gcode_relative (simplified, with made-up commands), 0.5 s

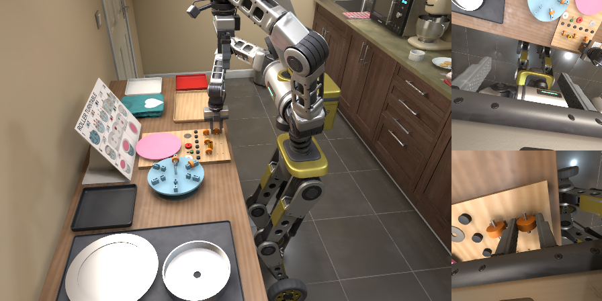R 295 -226 38, -1 0 -100, -100 1 1, 30. L 307 152 548, 0 0 -100, 0 -100 0, 110. Base. Camera 419 1091 921, -10 -79 -60, -99 13 0

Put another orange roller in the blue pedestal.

T1 G91 G1 X-0.4 Y0.4 Z6.0 A0.0 B-0.2 C0.0 S24.0
